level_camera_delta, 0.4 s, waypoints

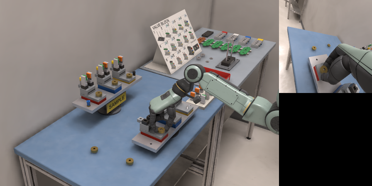R 89 804 1117, -1 100 0, -99 -1 -11, 13, tips 14 33 149, 21 76 150, 8 54 76, -13 52 67. Base. Camera 1763, 0 50 87, 100 0 0

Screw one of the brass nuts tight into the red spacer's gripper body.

R500499501500486500507t501494499i500507499m500500501r500499503 B500500500
